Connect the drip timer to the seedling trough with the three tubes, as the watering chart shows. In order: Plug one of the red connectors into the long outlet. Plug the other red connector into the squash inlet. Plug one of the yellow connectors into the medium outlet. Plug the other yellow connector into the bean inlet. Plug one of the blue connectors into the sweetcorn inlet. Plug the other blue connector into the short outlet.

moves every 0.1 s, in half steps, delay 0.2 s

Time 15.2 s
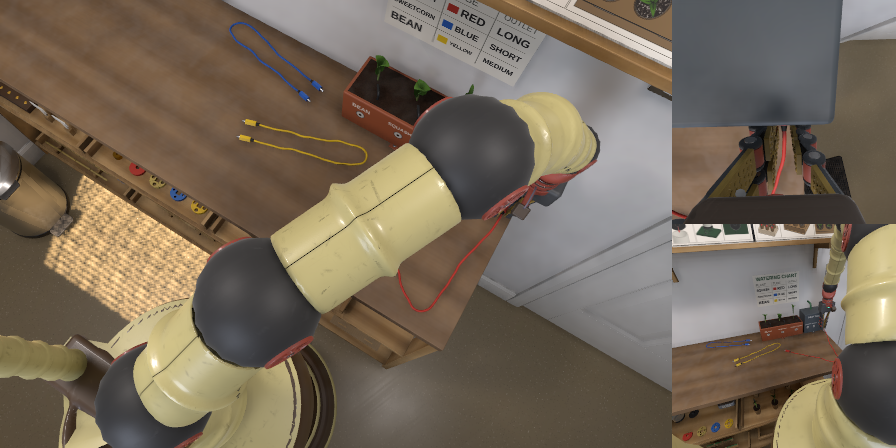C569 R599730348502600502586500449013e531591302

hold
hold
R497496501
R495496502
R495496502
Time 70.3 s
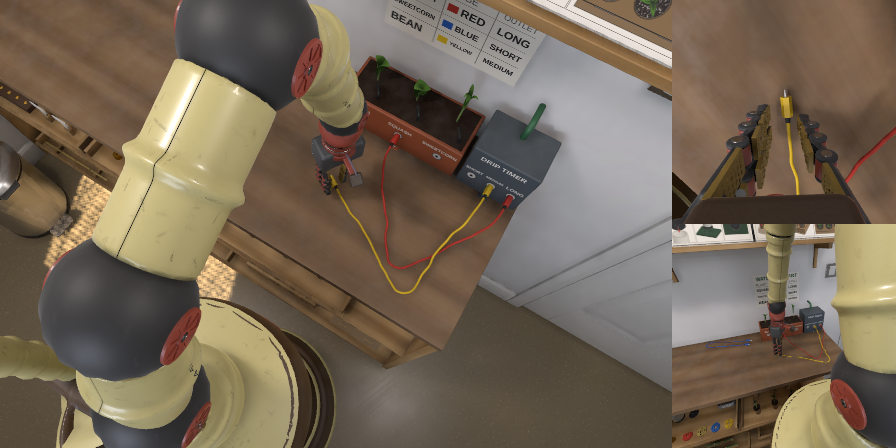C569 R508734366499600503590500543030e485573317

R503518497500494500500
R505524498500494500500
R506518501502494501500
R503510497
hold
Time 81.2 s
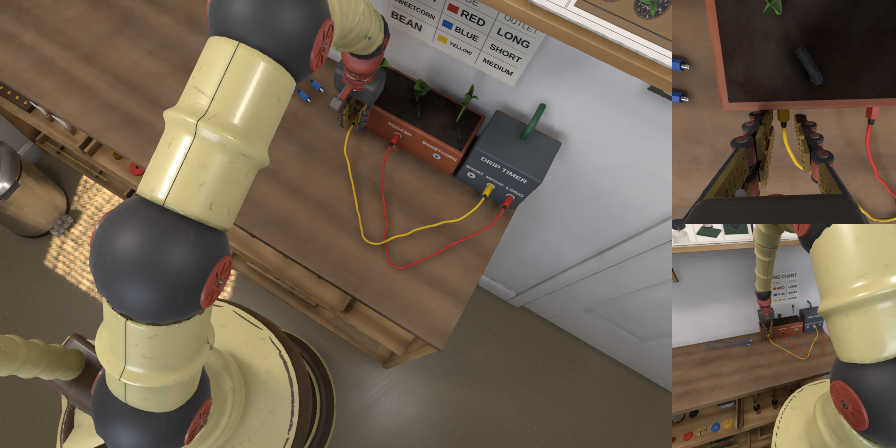C569 R518728399502600502586500448024e487583330

R466458483500520500500
R460470495500528500500
R460486506499534502506
R462496512499536502500
R465496515500536500500
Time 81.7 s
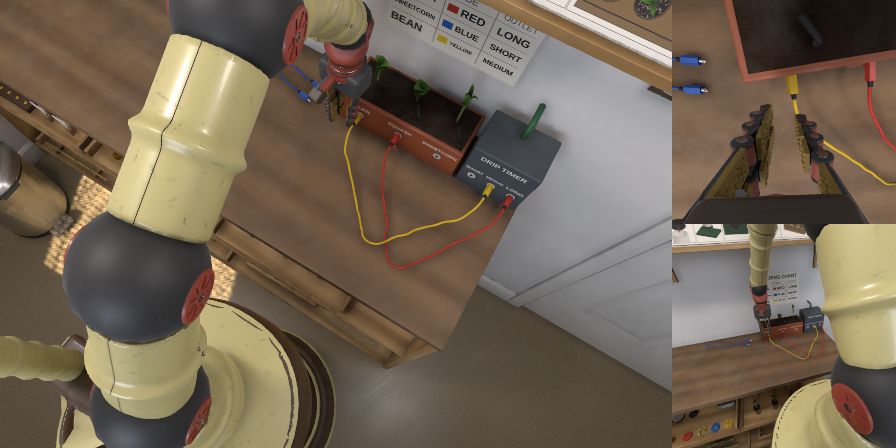C569 R511720397503600502576499435024e482576326

R468496512500536500500
R470494513500536500500
R474494515502536501500
R477496518502534501500
R478498519500534500500
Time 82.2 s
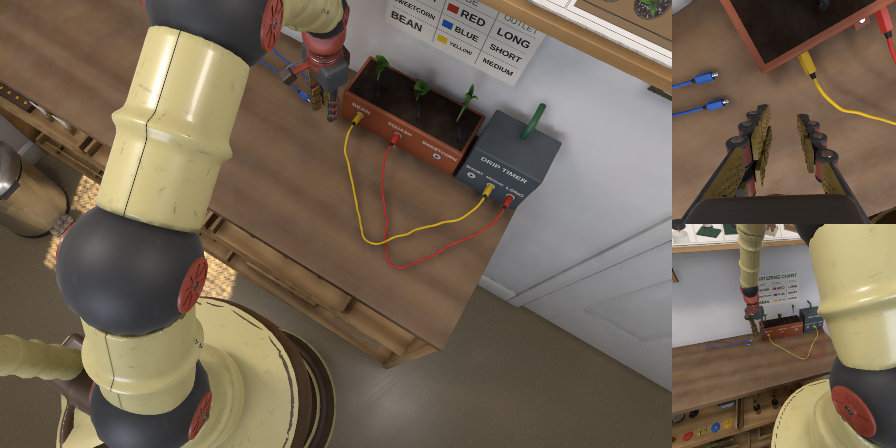C569 R501719402504600501548499412030e476576329

R480500520500536500500
R480500520502536501500
R479502517502536501500
R483502519502536501500
R486504522500534500500
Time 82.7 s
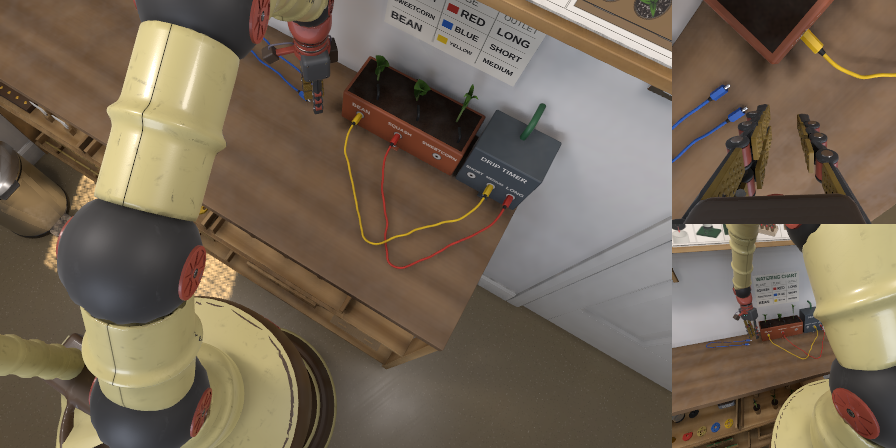C569 R496720407504600500520499402030e473579332

R486508522500534500500
R486508522502536501500
R488504523502536501500
R488502523502536501500
R488504521500534500500
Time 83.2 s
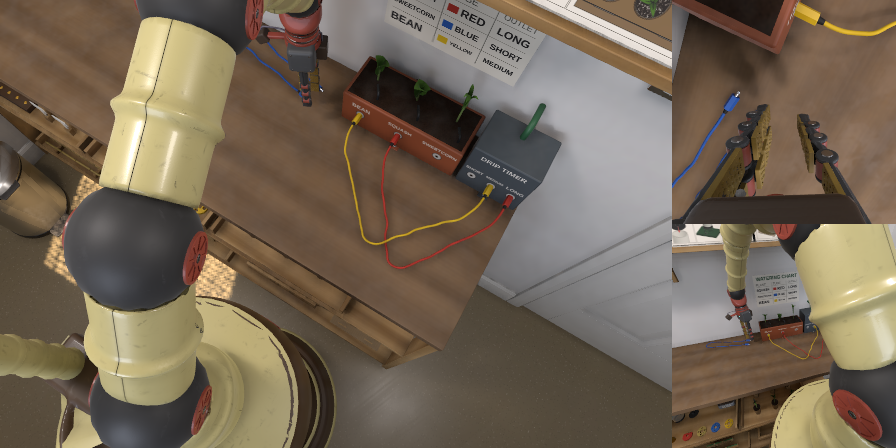C569 R492723414503600499487499401030e471583336

R487506520500534500500
R488512521502536501500
R490518522502536501500
R492522523502536501500
R494524524500534500500
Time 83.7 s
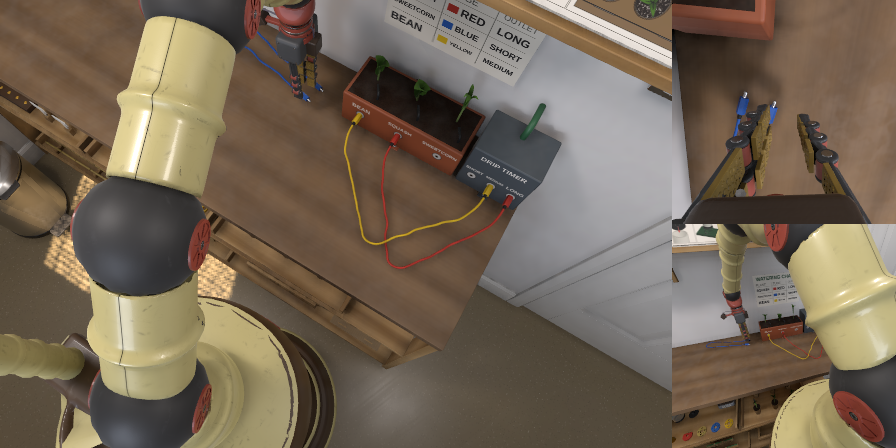C569 R488726420503600498456499410030e470589341

R495526522501532498500
R494524517503528499500
R495518511502522501500
R497510507502514501500
R499504502
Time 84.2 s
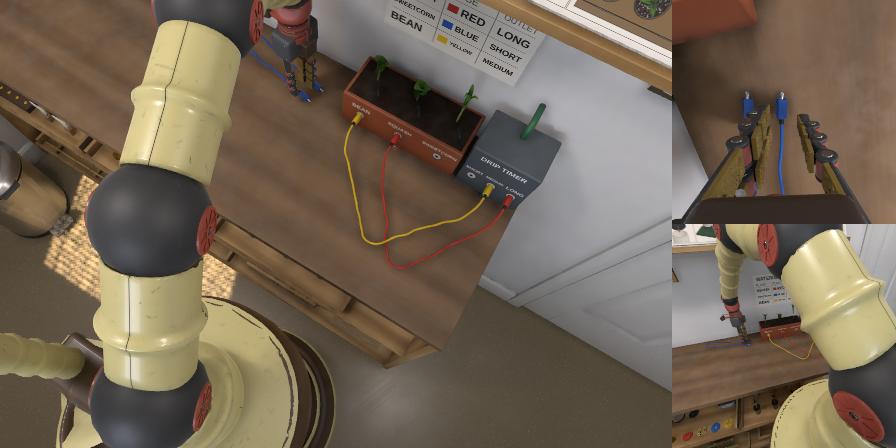C569 R486733427502600497431499428030e469598347

hold
hold
R500496496500500500500
hold
R501502498
R501512498
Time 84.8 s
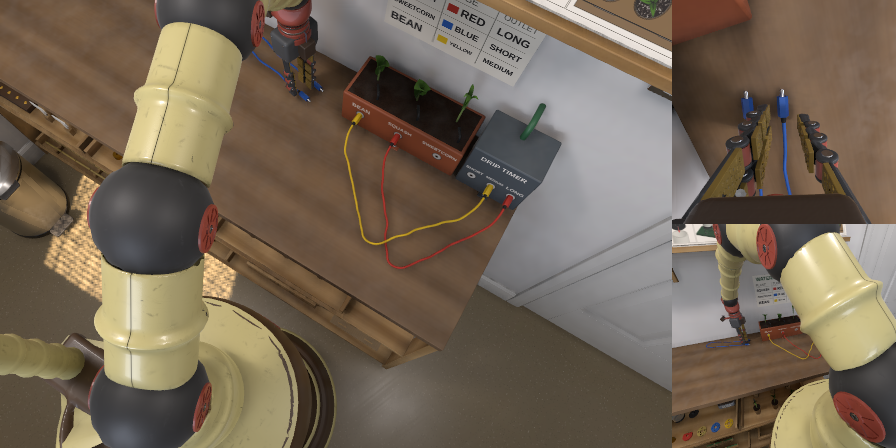C569 R486734428502600497429499430030e469599347

R502522496
R502524496
R502518496
hold
hold
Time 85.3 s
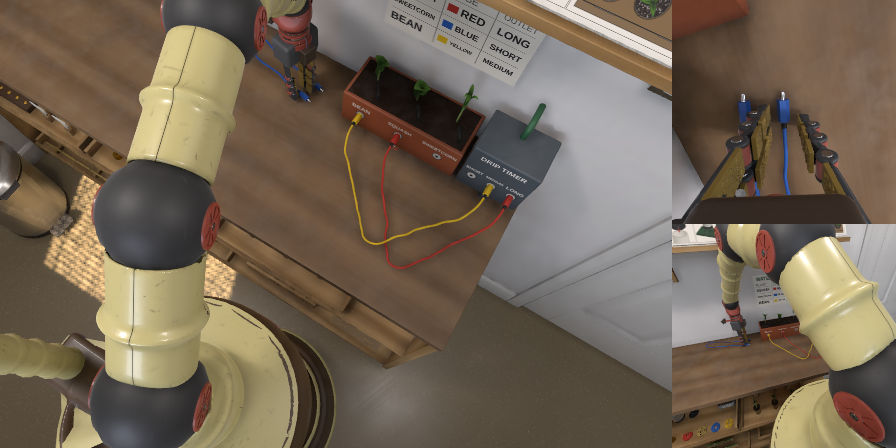C569 R486739428502600497429499430030e470603349

R500496496
R500496496500500500470
hold
hold
hold
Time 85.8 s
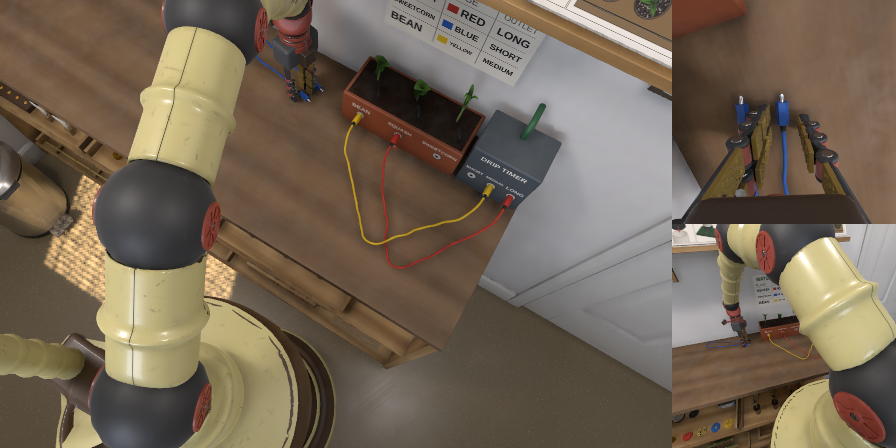C569 R486740427502600497429499430030e470603349

hold
hold
hold
hold
hold
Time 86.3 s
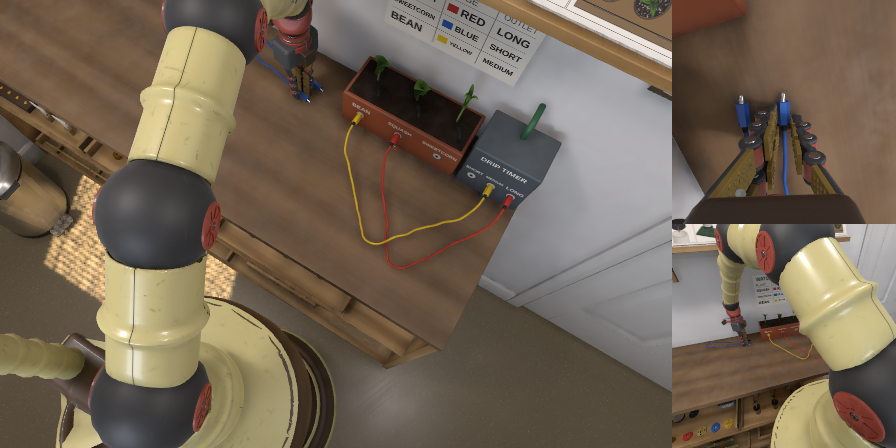C569 R486740427502600497429499430013e470603349

hold
hold
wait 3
R500480496500496500500
R500464491500490500500
R498448484502480501500
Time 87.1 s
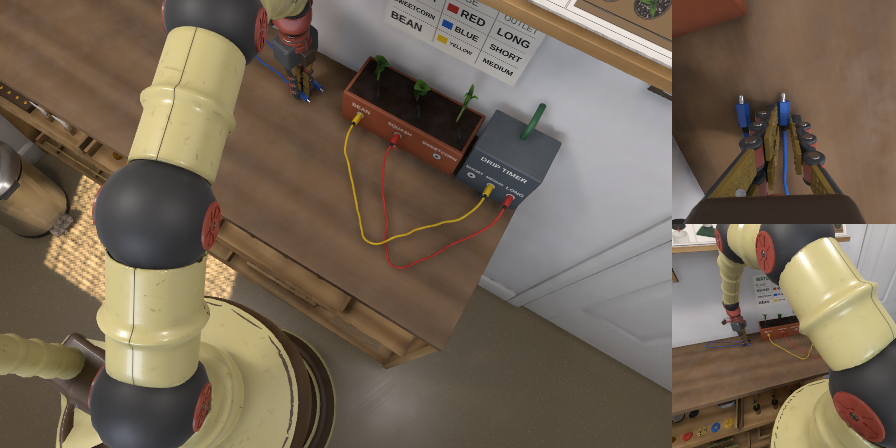C569 R486739427502600497429499429012e470603349

R495444478500472500500
R494450475500468500500
R493462477498466499500
R495474478497464501500
R497478477499464502500
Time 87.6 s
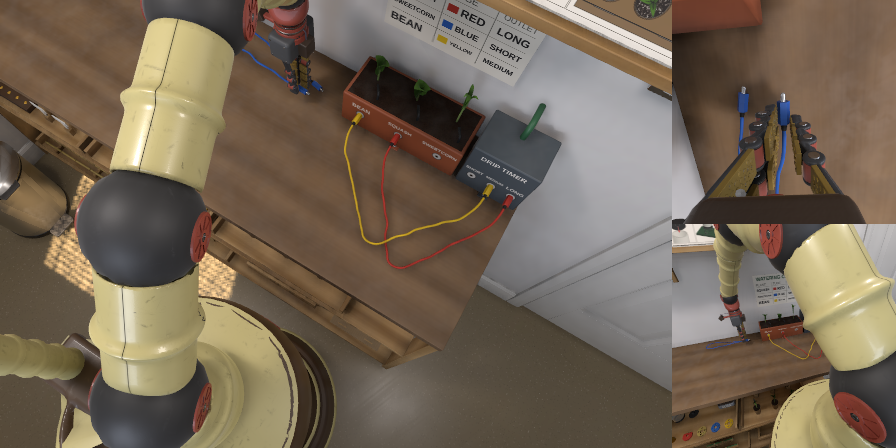C569 R485728423503600499446500416012e468593344

R500480476500466500500
R501482474500466500500
R499482478500466500500
R500482480500466500500
R503482479498466499500
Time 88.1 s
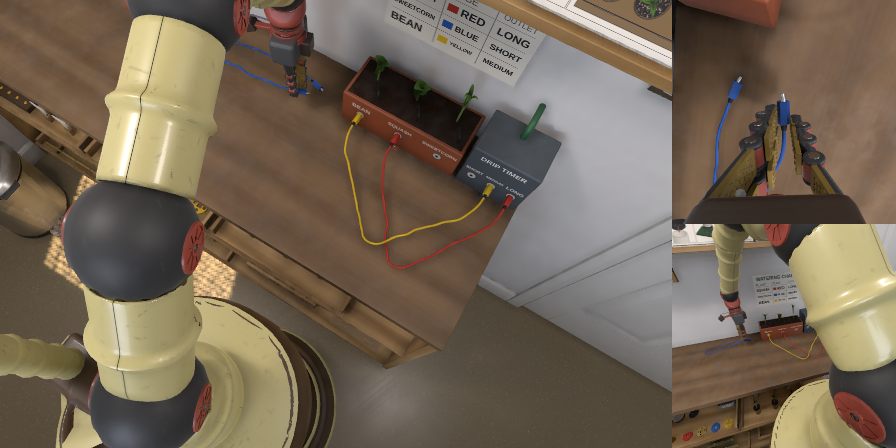C569 R484724417503600499476500403012e468586339

R507484479498466499500
R510484478499466502500
R511486476499466502500
R512484477500466500500
R515486476500464500500
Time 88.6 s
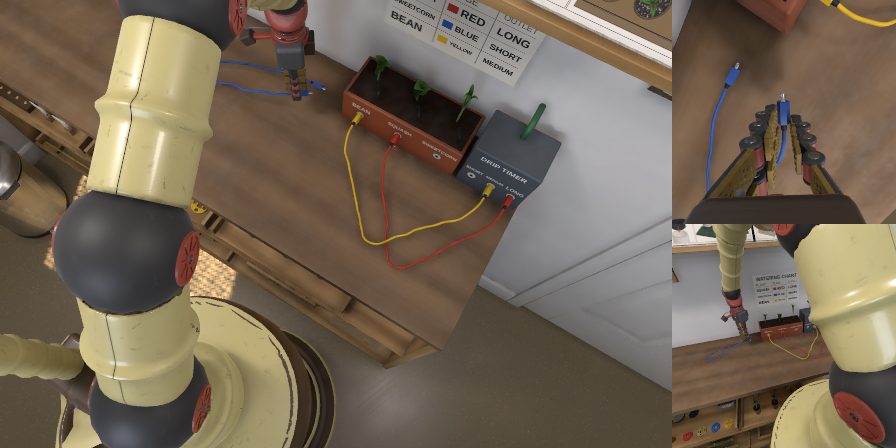C569 R486721413503600499507499400012e468582335

R520486476500464500500
R522486475500466500500
R527486475500466500500
R534488473500466500500
R542490469500466500500
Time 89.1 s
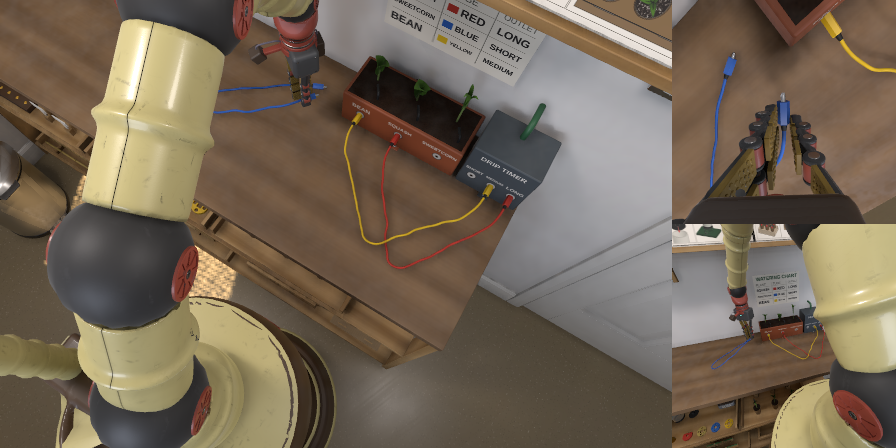C569 R491717406503600501542500409012e471576330

R549492465500466500500
R557492460500466500500
R563494456498468499500
R564494454499472497500
R562494453501476498500
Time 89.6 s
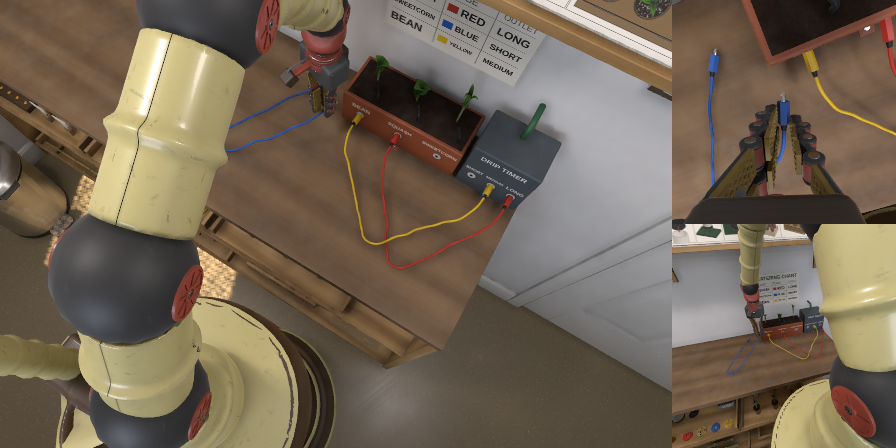C569 R504716399502600502566500424012e476574326

R562494453500480500500
R565494452500482500500
R568496451498486499500
R568498451498488499500
R565502452498490499500
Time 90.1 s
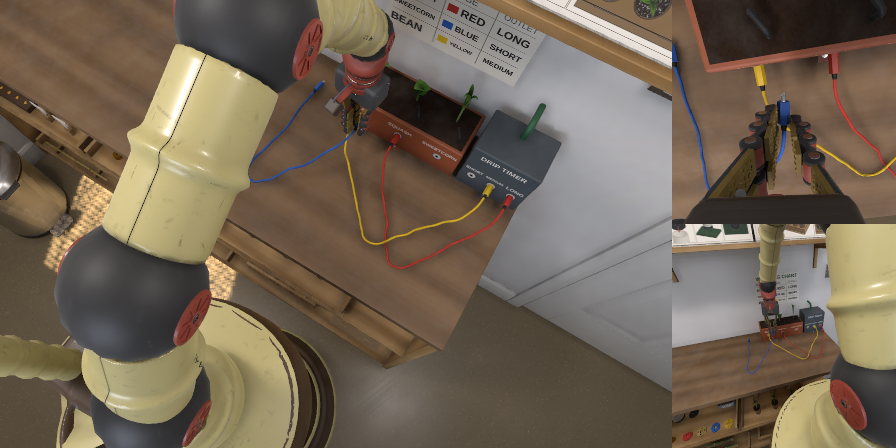C569 R521716387502600502579500439012e485572319

R563506452501490498500
R560506454501492498500
R559506456500494500500
R561510457498496499500
R563518458
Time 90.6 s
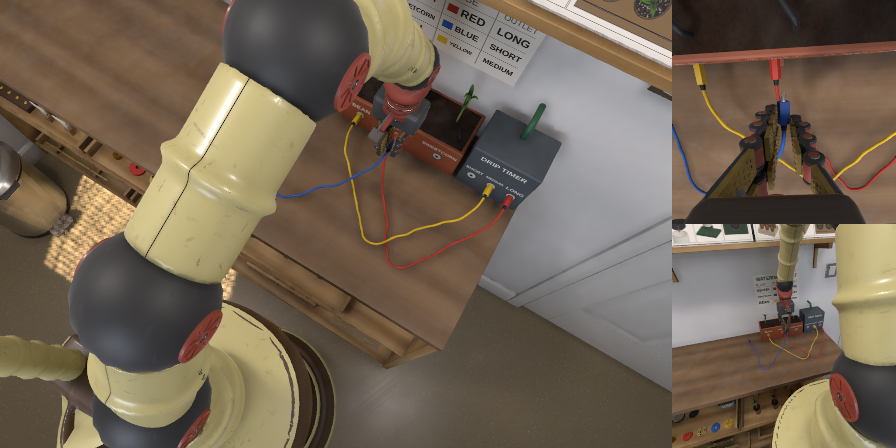C569 R539718374502600503585500447012e495572313

R562526464
R559536471501500498500
R551538490
R544532509
R530518516
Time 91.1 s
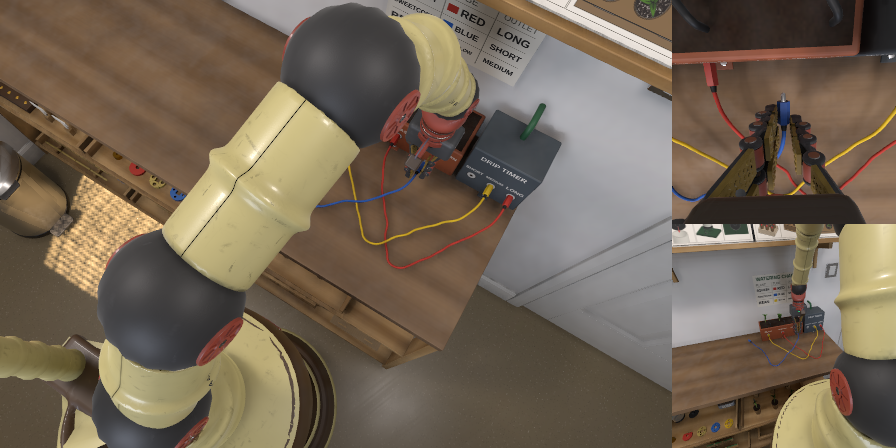C569 R554725367502600502585500447012e504577312

R518508514
hold
R499496502
hold
hold
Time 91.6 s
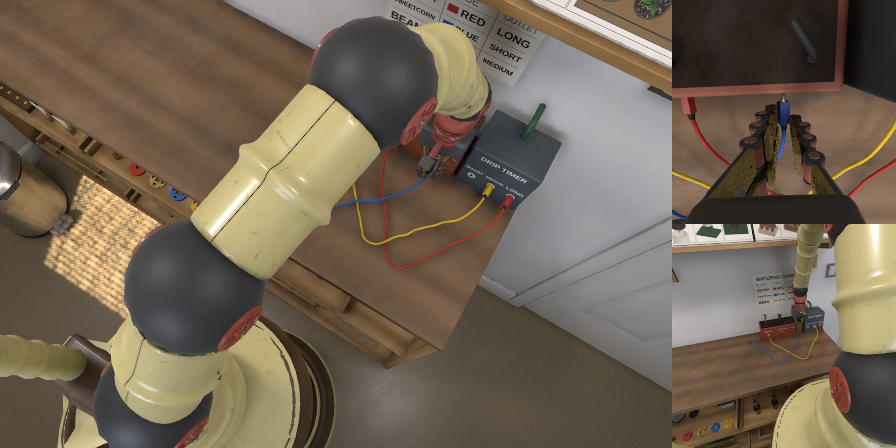C569 R560729370503600502585499447012e509583315

hold
hold
hold
R498496499
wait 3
R498496499500498500500
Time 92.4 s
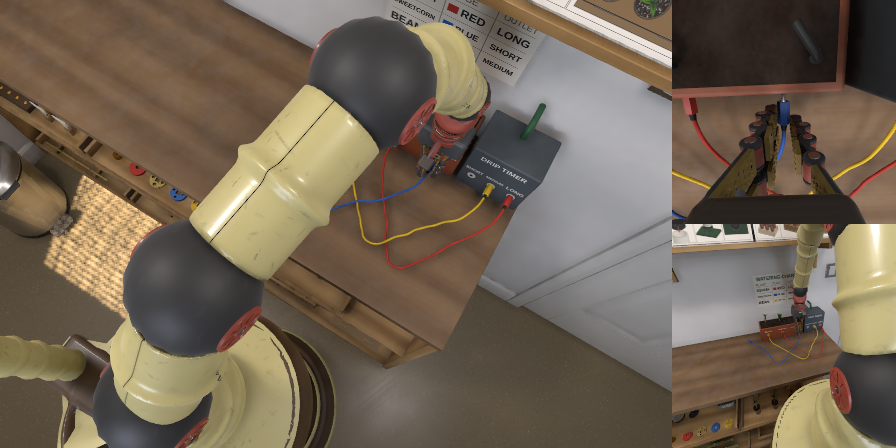C569 R560729370503600502585499447012e509583315

R498498504
R500500504500498500500
R500500504
R501498503
R503496503
R502496505
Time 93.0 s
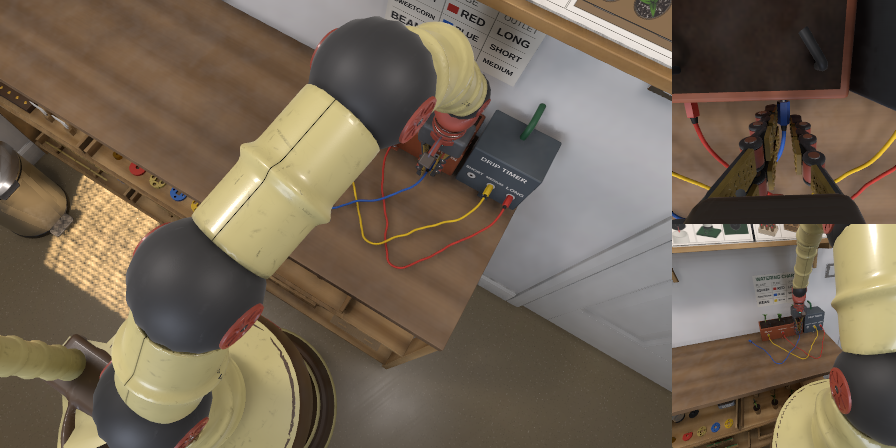C569 R560730372502600502586499449012e509584316

R502496505
R502496505
R498496499
hold
hold
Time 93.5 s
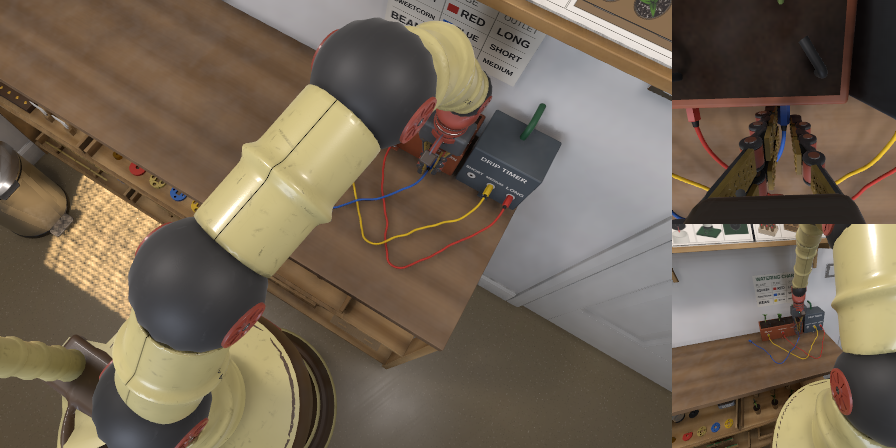C569 R560730373502600502586499448012e509585316

hold
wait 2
R501494503
R505490504
R504490506
hold
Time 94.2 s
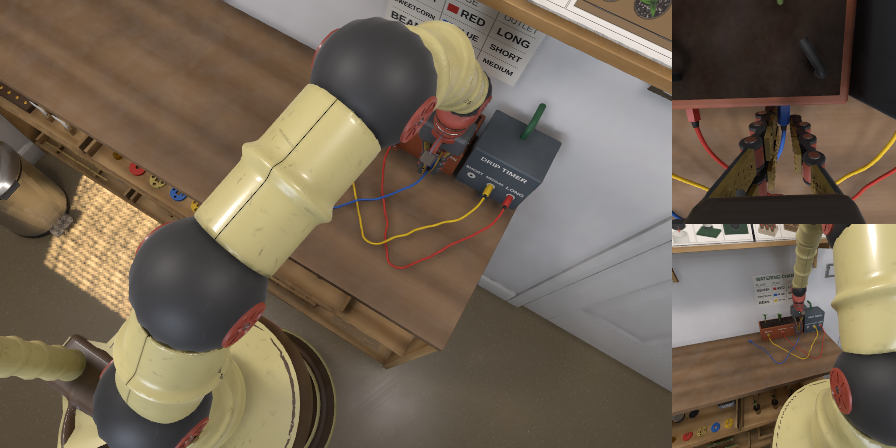C569 R560730373502600502586499448012e509585316

R503492503
hold
R503492503
R506490507
R507488508
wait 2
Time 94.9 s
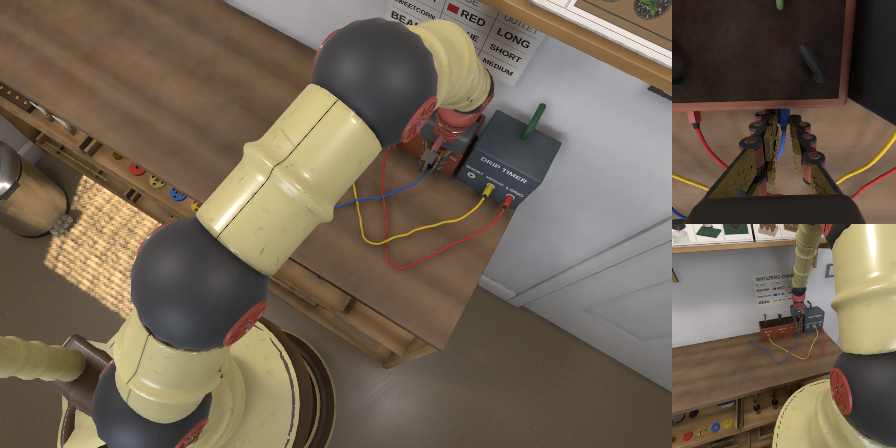C569 R561729373501600501586499449012e510585317

hold
R507490508
R509490510
hold
hold
R510488511
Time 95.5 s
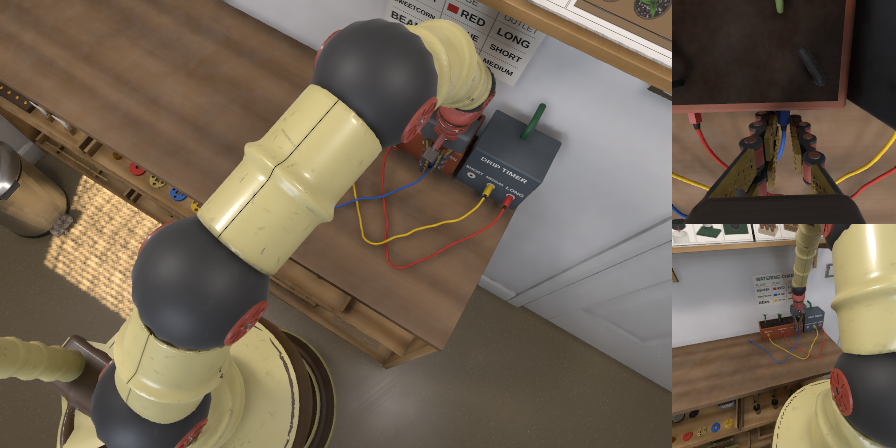C569 R561729373501600500586499449012e510586317

R512488512
R510488511
hold
hold
R509488510
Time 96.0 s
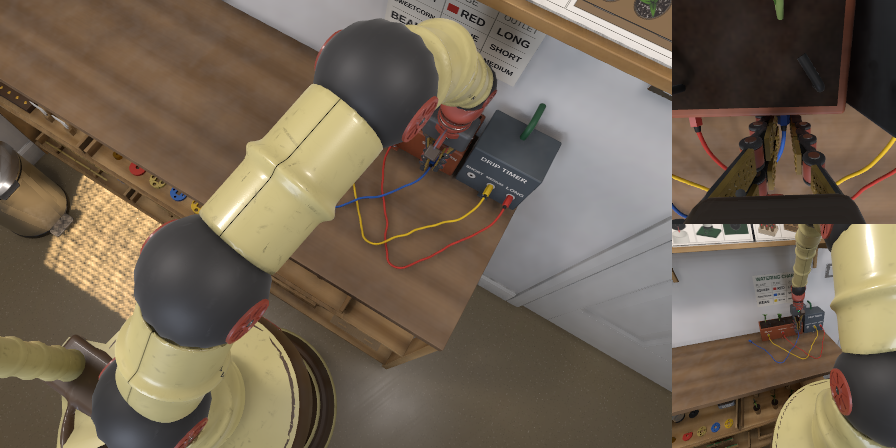C569 R562729374501600501586499449012e510586317

hold
R510490513
hold
hold
R505494504
R501496498
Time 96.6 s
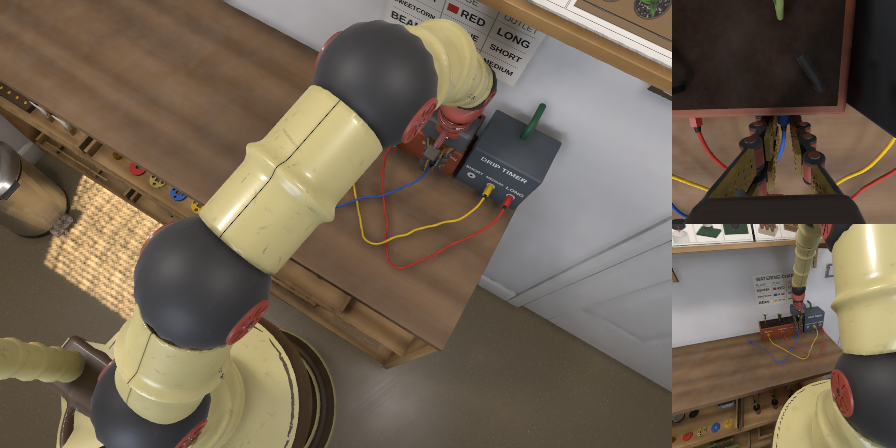C569 R562729374501600500586499449012e511587318

R500498496
R500496496503500499500
hold
hold
R496498494
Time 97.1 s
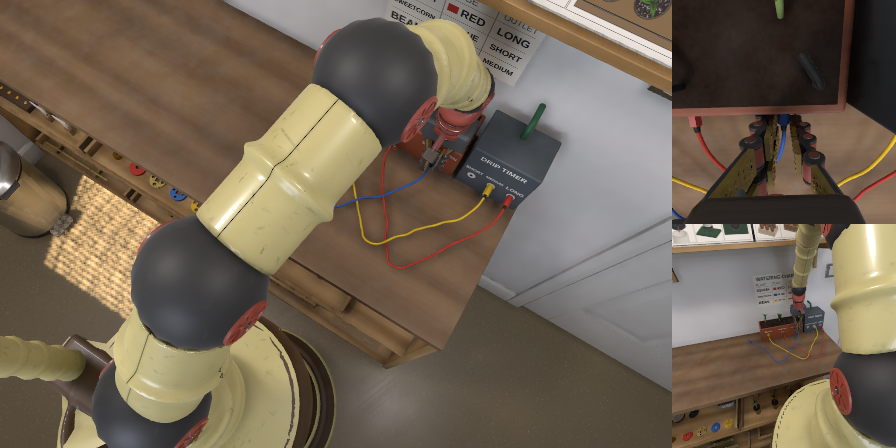C569 R562729374502600503586500449012e510585316

R494502493
R493502490
hold
hold
hold
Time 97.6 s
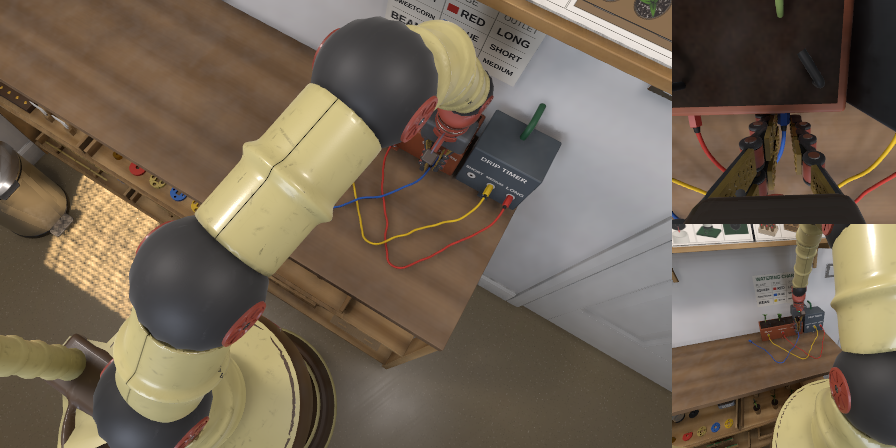C569 R562729374503600504586499449012e510585316

hold
R499496497500500500500
hold
hold
hold
hold
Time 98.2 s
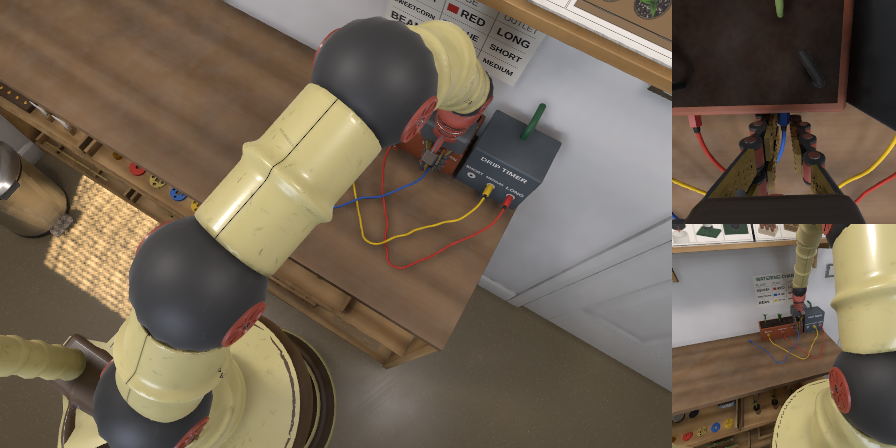C569 R562729374503600504586499449012e510584316

hold
hold
hold
R499496497500500500514
R499496497500500500512
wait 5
R500498500
hold
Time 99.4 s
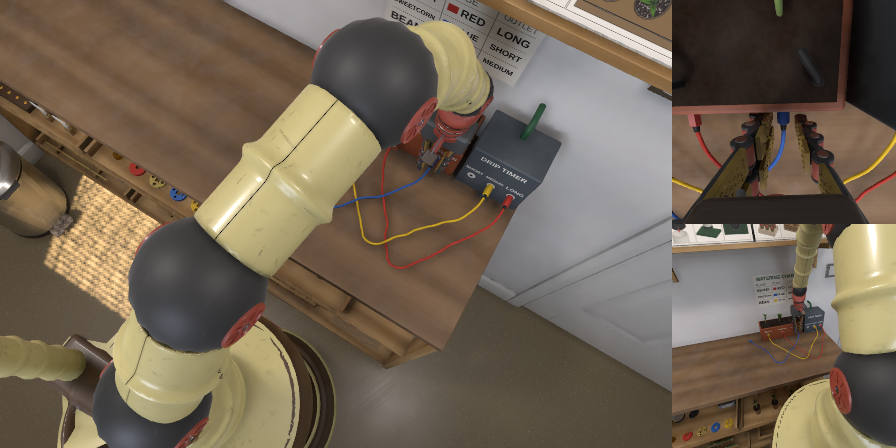C569 R562729374503600504586499449025e510585316

hold
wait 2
R497494497
R491482490497500503500
R486470483
R470460480497500501500
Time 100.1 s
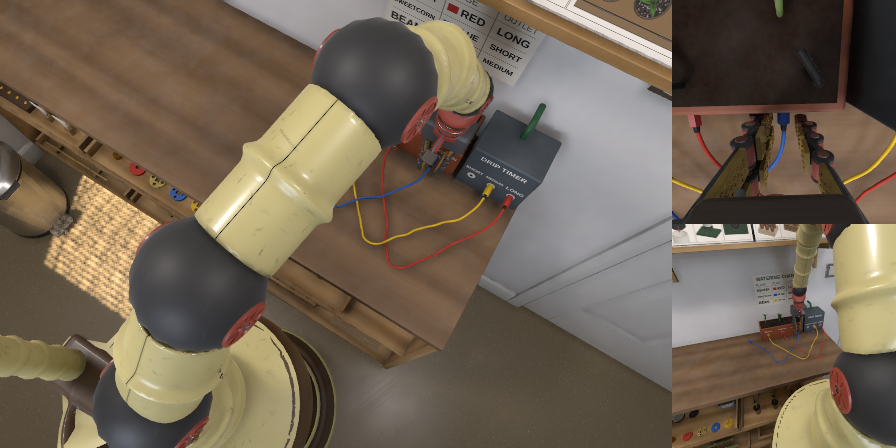C569 R561729373502600503586500449025e509584316

R450458480497498501500
R433466494497492501500
R422478509499490502506
R421490520499488502500
R424492527500488500500
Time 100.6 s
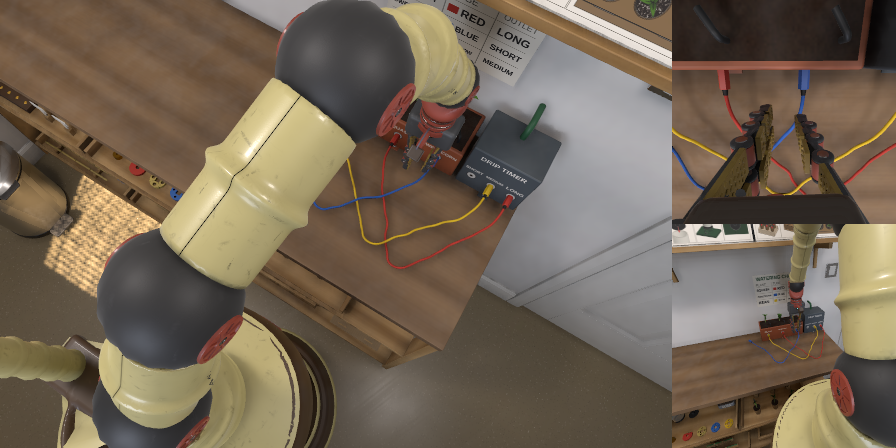C569 R548720371502600502588499452025e501575313

R428494534500486500500
R426494537499486502500
R427494542499486502500
R426496544501486503500
R429498541502486501500
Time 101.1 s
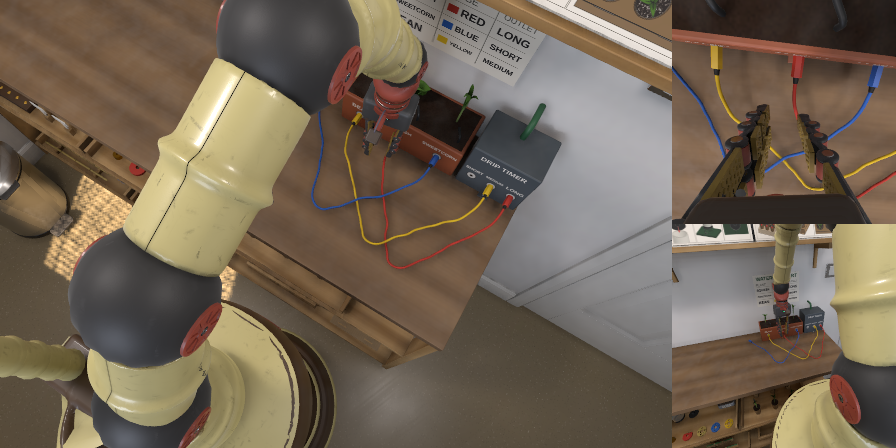C569 R530720380502600501593499462030e492573316

R432496540502486501500
R432496540501484503500
R430496539501482503500
R430498534502482501500
R432498535502480501500
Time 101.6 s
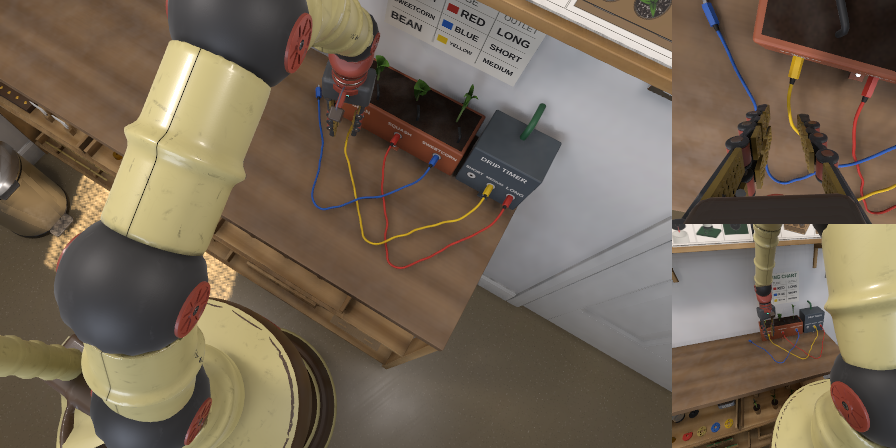C569 R509719392501600501597499477030e481574323

R438500540501478503500
R447502551501476503500
R464512561500476500500
R482522569500478500500
R499530570502484501500
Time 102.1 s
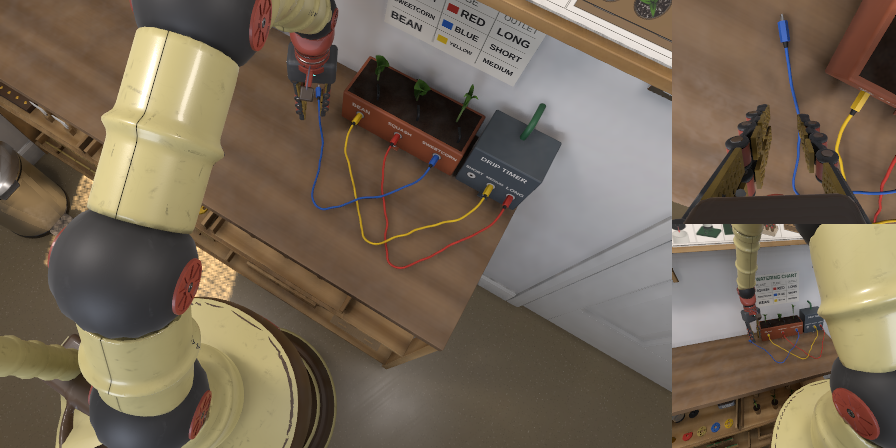C569 R495721404500600501600500495031e474576328

R512534562502490501500
R519540550502494501500
R520542539
R515534526
R509522515
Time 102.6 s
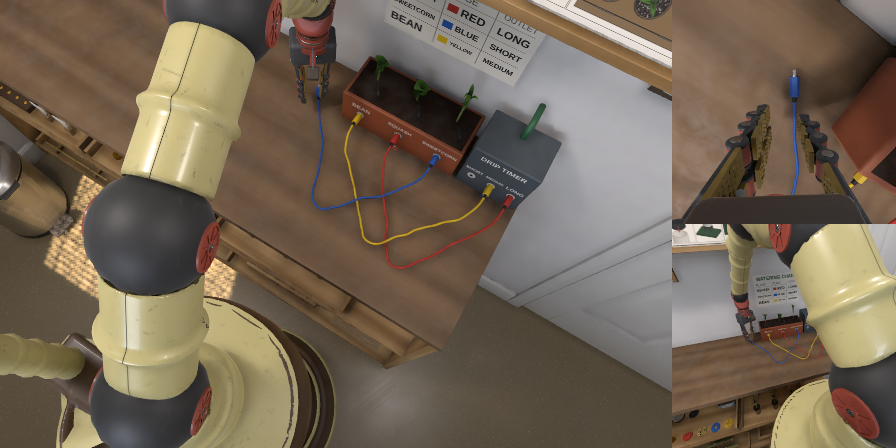C569 R496732422500600500600500507031e476594342

R505510504
hold
hold
hold
hold
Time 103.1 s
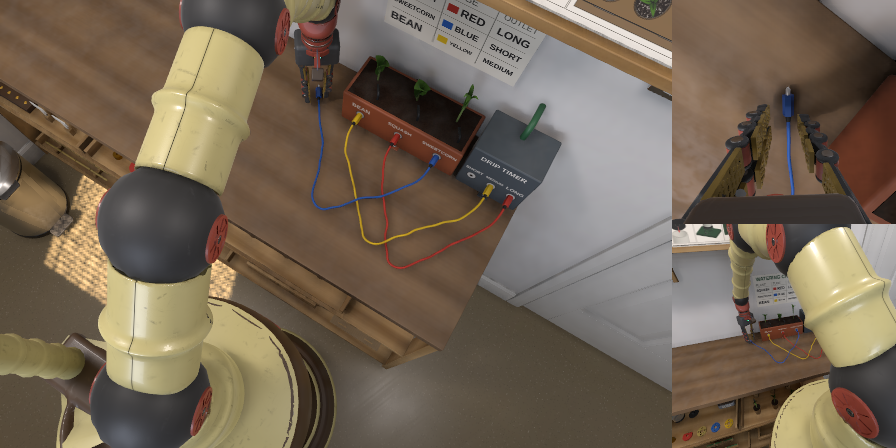C569 R497735424500600501600500507031e476598344

hold
R502496496
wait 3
R503504497502502501500
R505512498503504499500
R507518499503506499500
R506516501
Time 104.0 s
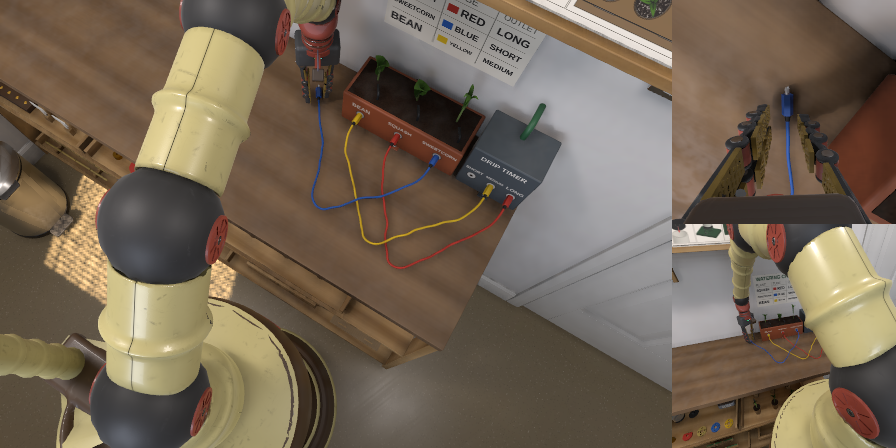C569 R498736424500600502600500506031e477598344

R505508498502504501500
hold
R501494498
R499496497500498500470
hold
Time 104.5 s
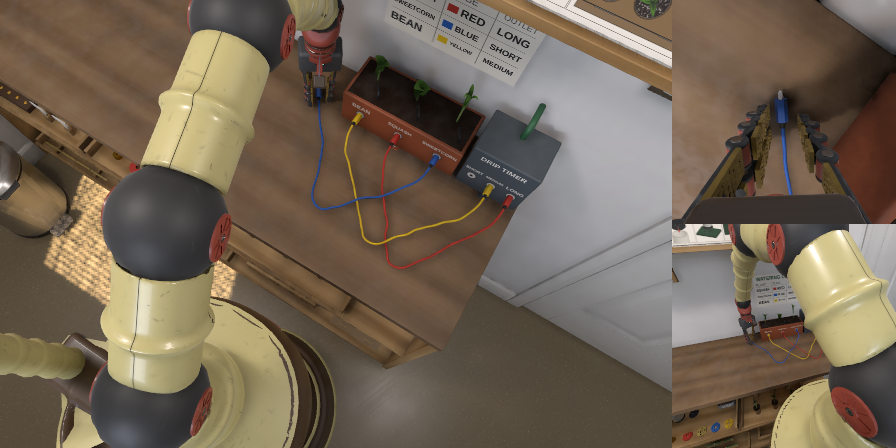C569 R499740424500600503600500502031e478600345

hold
hold
hold
hold
hold
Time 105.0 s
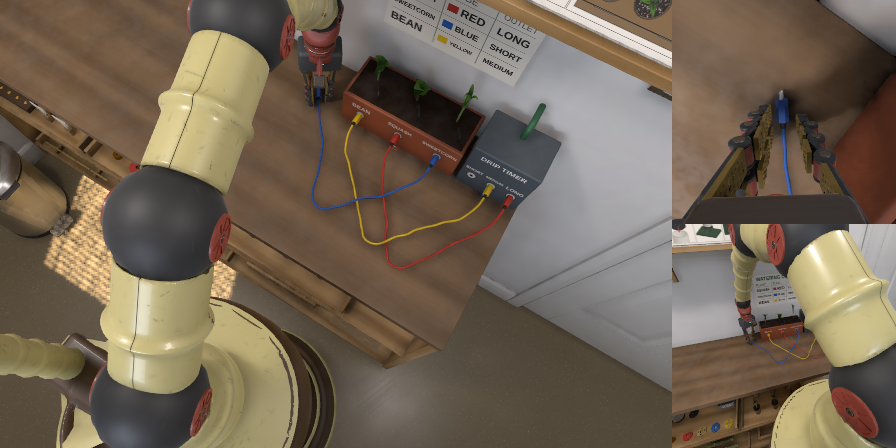C569 R499740424500600503600500503023e477600345

hold
hold
hold
hold
hold
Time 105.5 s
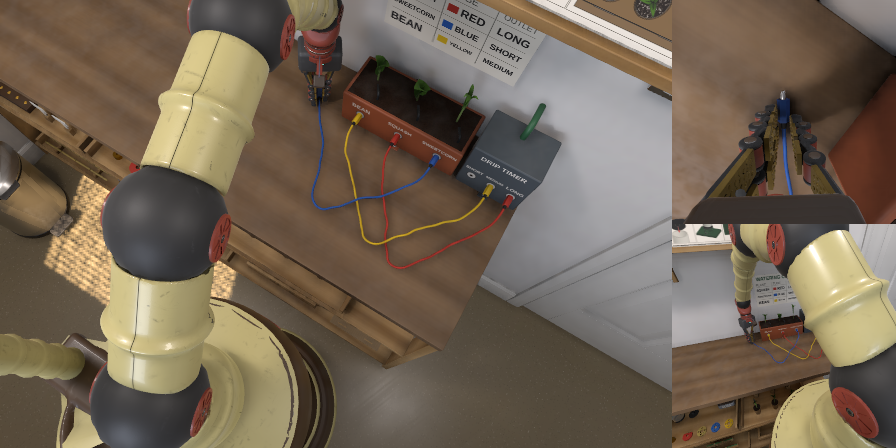C569 R499740424500600503600500503013e477600345

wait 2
R498482495
R497466492501502498500
R492448483
R486440472500504500500
R485436460500508500500
R485442450499514502500
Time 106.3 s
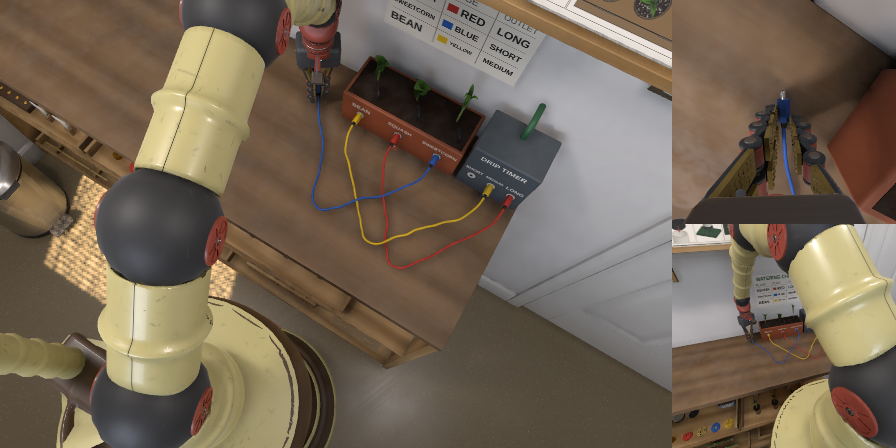C569 R498733422501600504600499502013e475592341

R489448442499518502500
R496452441497524501500
R515460443497526501500
R532470444497526501500
R544482445499524502500
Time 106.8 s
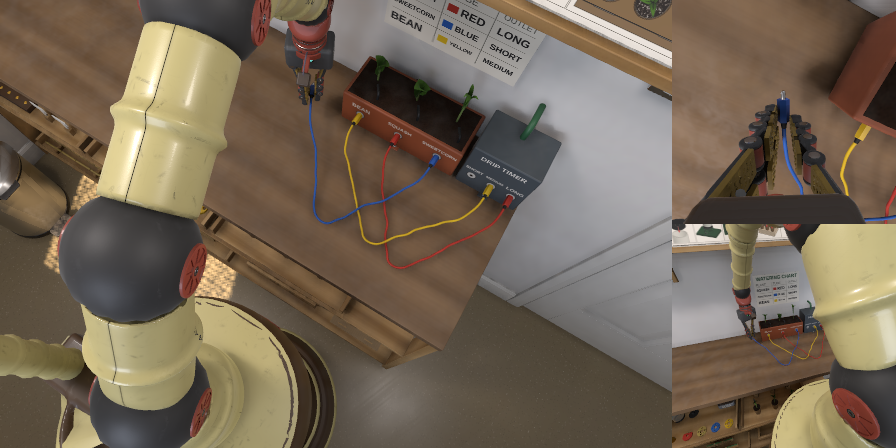C569 R495720411501600504599499488013e473579332

R550486448500522500500
R553492449498518499500
R557492455498516499500
R561498457500514500500
R564498461500512500500
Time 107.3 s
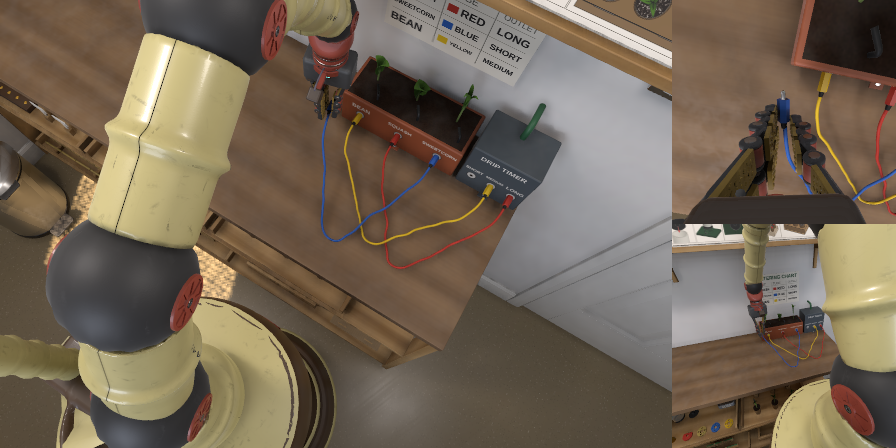C569 R507716396501600503594500467013e480572322

R564498461500510500500
R563498462498510499500
R563498462499508497500
R562500464501508498500
R558498463500506500500
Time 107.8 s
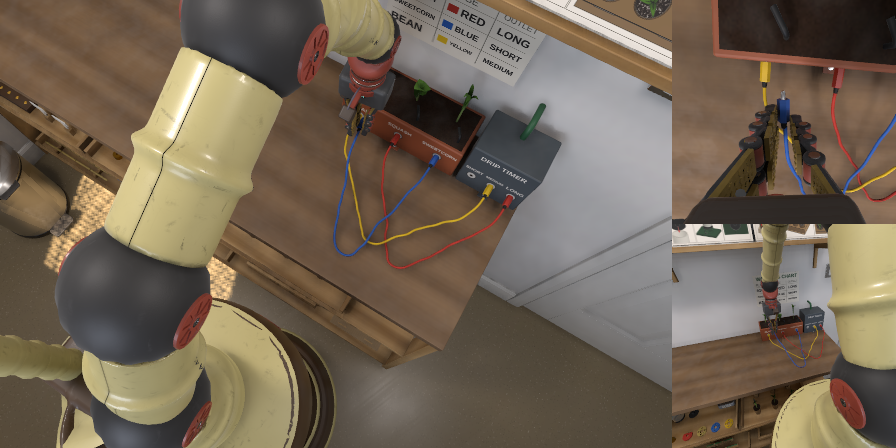C569 R522716387501600503591500458013e486572318

R558496458500506500500
R558494458501506498500
R558496458499506497500
R559496456498504499500
R561498457500504500500
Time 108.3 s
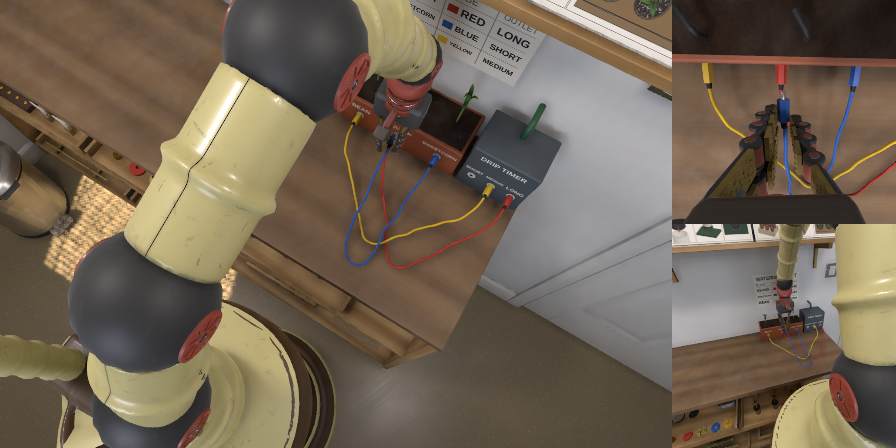C569 R539716376502600504588500452013e496572312

R563502458500504500500
R560504459
R561504457499502497500
R561504457501504498500
R557508460
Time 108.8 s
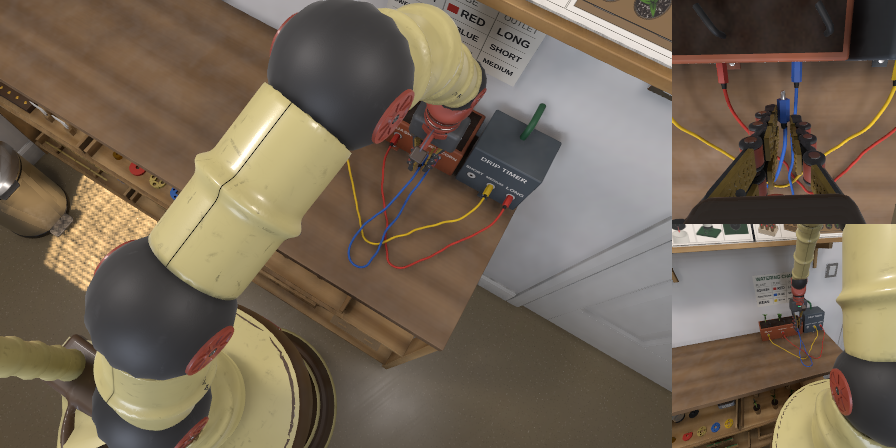C569 R554717367501600503586500450013e503573309

R555512465
R550524472
R546534477
R537540490
R531534503
